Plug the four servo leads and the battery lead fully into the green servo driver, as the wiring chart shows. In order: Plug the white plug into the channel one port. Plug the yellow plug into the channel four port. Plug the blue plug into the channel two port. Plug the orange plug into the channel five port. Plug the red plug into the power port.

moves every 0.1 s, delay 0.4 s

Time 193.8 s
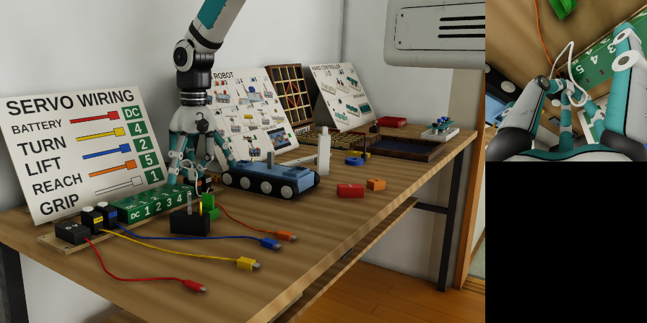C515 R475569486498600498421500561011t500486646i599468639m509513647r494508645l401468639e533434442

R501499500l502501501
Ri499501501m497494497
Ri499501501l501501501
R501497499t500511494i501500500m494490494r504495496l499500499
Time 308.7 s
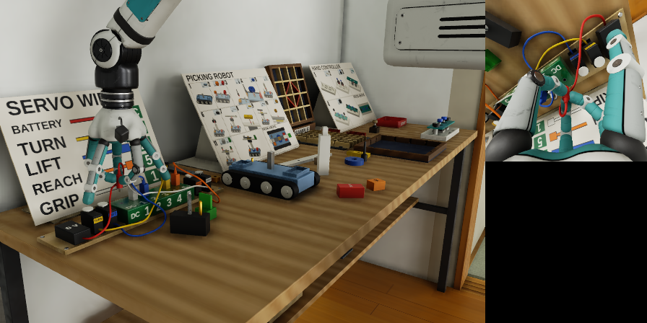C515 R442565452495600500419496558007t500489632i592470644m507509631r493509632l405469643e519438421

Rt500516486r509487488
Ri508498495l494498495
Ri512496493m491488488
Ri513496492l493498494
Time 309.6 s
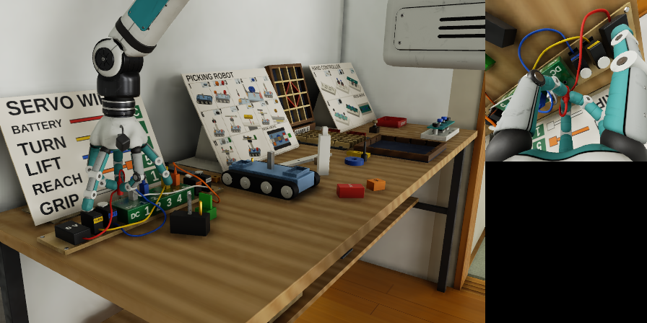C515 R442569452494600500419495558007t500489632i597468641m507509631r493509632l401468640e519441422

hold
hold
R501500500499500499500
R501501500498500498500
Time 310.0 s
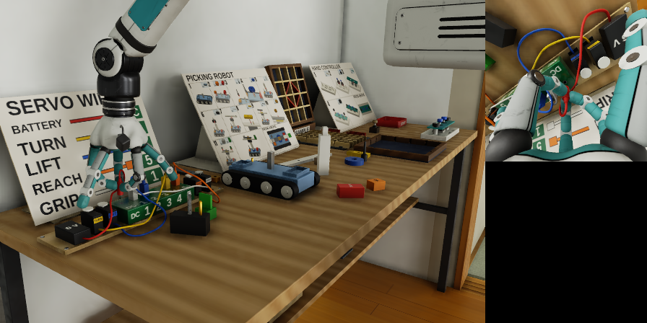C515 R442569452494600500419495558007t500489632i609464632m507509631r493509632l390464631e519441422

R501502500497500498500
R502502500497500498500
R502502500
R501502500
R501502500
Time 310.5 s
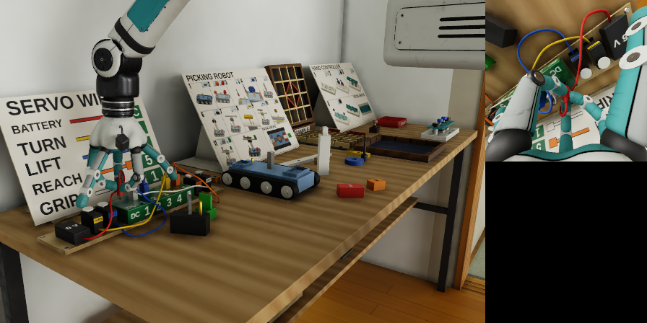C515 R442569452496600499419497558007t500489632i612464630m507509631r493509632l389464629e519443422

R502502500
R502503500
R502505500
hold
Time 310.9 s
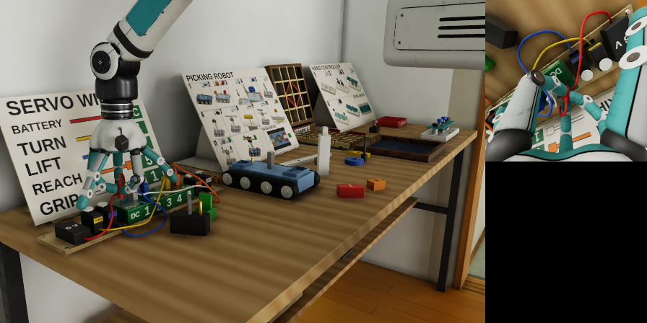C515 R442571452498600496419500558007t500489632i612464630m507509631r493509632l389464629e518446423

hold
hold
R502504499
R502507499
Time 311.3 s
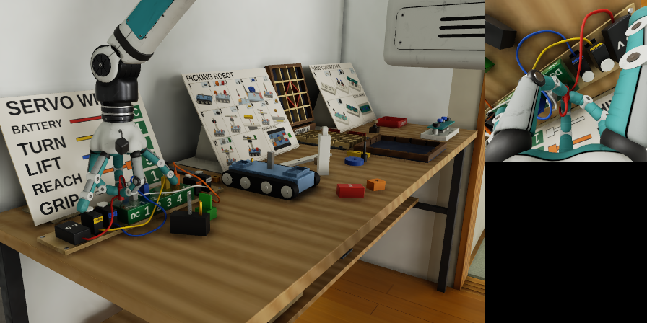C515 R442572452498600496419500558007t500489632i612464630m507509631r493509632l389464629e518447423

R502509499
R503510499
hold
hold
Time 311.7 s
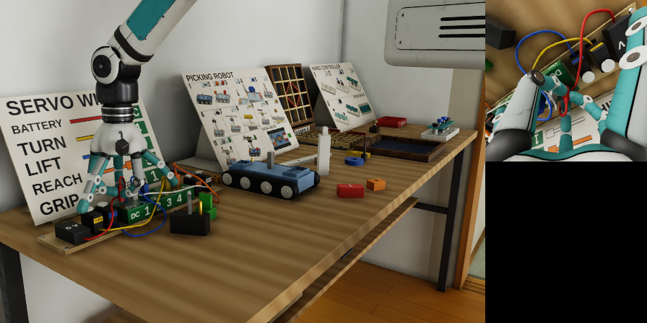C515 R442572452497600496419500558007t500489632i612464630m507509631r493509632l389464629e518447423

R502503499
R501500499
hold
hold
Rt500495501i501500499m503505502r497504501l499500500
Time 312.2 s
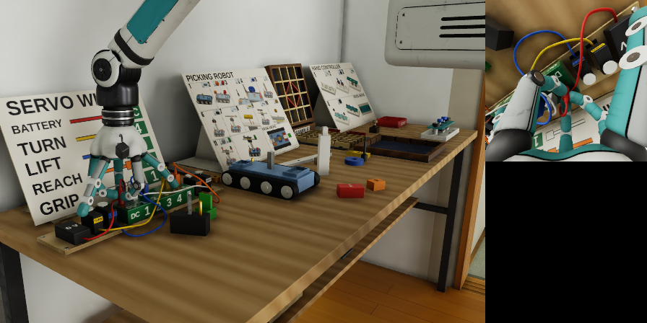C515 R442574452497600497419500558007t500489632i612464630m507509631r493509631l388464629e518448423

Rt500490501m506508502r495508501
R502500500t500488501m507510502r493509501
R502499500t500492501r494509502
R501498500500500500500t500499500m501502500
Rt500502500m499499500
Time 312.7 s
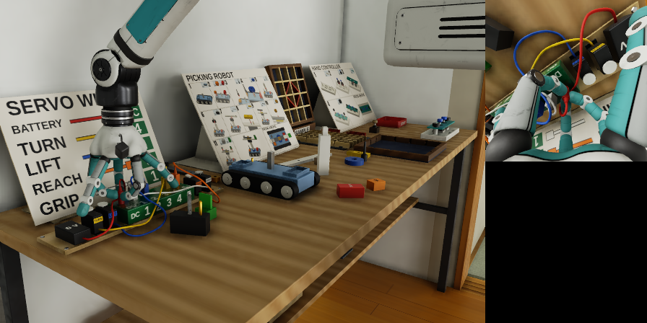C515 R442574452498600497419500558009t500488632i612464629m507510631r493510631l388463629e518448423

Rr498502501
Rr499501501
Rr499500501
Rr500499501
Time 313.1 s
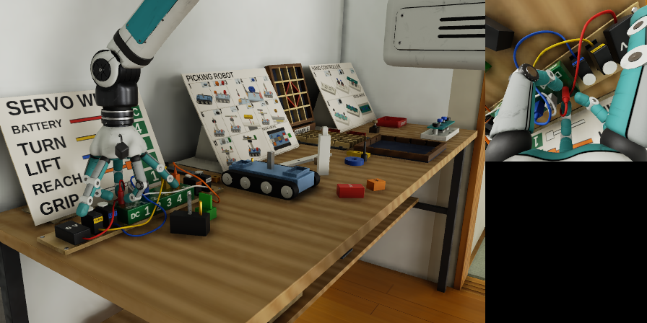C515 R442574452498600497419500558028t500479633i613464629m513518633r487519633l387463629e518448423

Rr500498501
R501494500r501498500
R501486501r501498500
R501478501
R501474500
R501474500
R501475500r501499499
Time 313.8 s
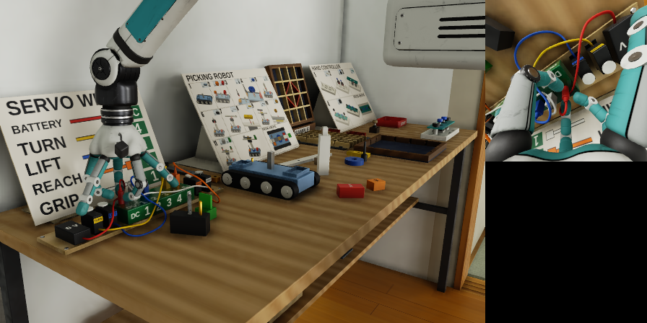C515 R442573452498600497419500558025t500480633i613464629m512516633r487517633l387463629e518448423

R501480500
hold
hold
R501499500
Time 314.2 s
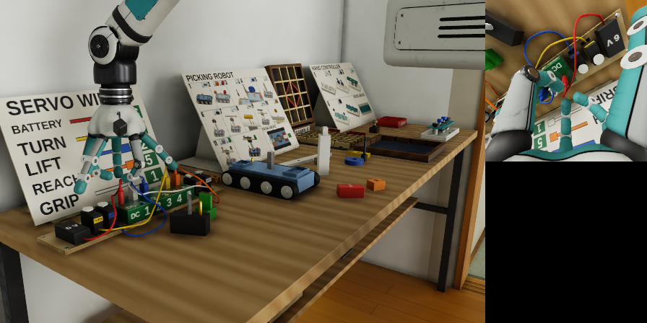C515 R442564452498600497419500558024t500480633i613464629m512516633r488516633l387464629e519440423

hold
hold
R507489495t500499500m501501500r499502500
R513478491t500495500m503504500r497505500
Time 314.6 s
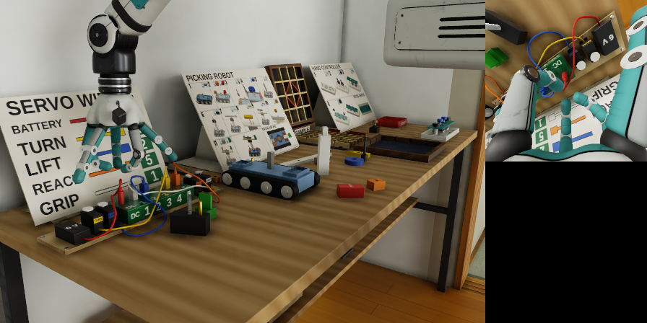C515 R442559452498600496419500558024t500480633i613464629m512516633r488516633l387464629e520437422

R518467487t500492500m505507500r495507500
R521465485t500489500m506509500r494509500
R519469487t500489504m507510504r493509504
R514477490t500489507m507510508r493510508
R508487495t500489511m507510512r493510512
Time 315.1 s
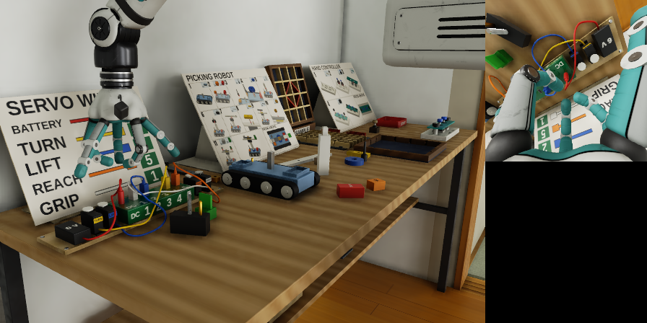C515 R443556451498600496419500558025t500480633i613464629m512516633r488516632l387464629e521431421

Rt500489510m505506508r495507508
Rt500490507m506509507r493509507
Rt500493503m505506503
hold
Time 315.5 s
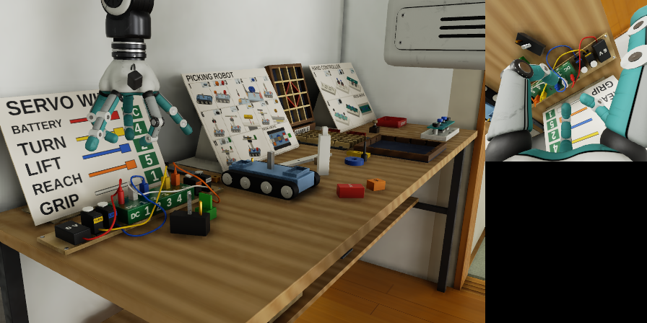C515 R451542445497600497419500558052t500466637i613464629m520528636r480527636l387464629e527416418

hold
hold
hold
hold
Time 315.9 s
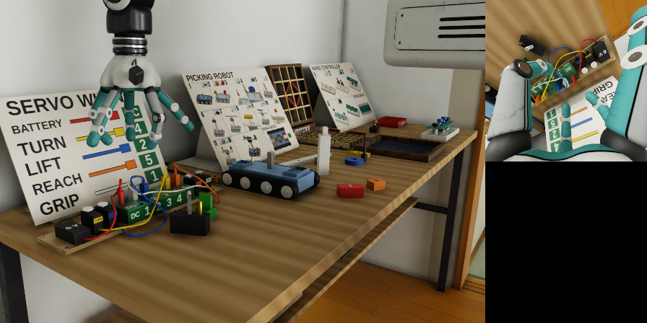C515 R452542445498600496419500558078t500453647i613464629m527538646r473538646l387464629e528415417

hold
hold
hold
hold
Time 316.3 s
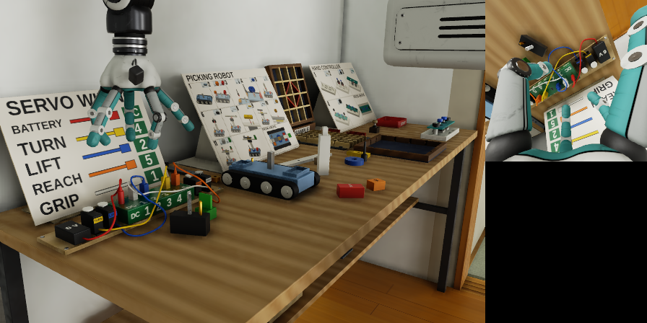C515 R452542445498600496419500558081t500452647i613464629m529539647r471539647l387464629e528415417

hold
hold
hold
hold
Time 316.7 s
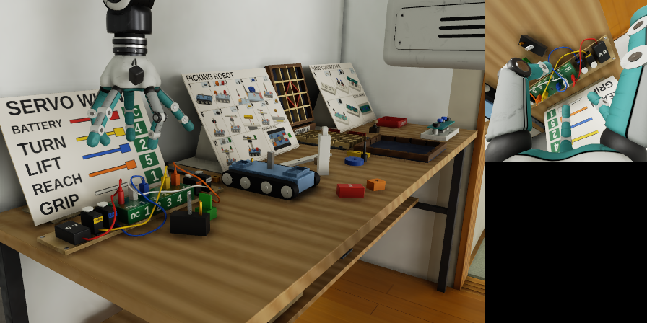C515 R452542445498600496419500558081t500452647i613464629m529539647r471539647l387464629e528415417

hold
hold
hold
hold
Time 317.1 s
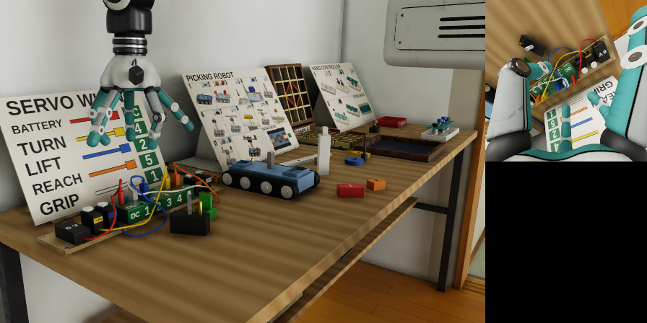C515 R452542445498600496419500558081t500452647i613464629m529539647r471539647l387464629e528415417

done
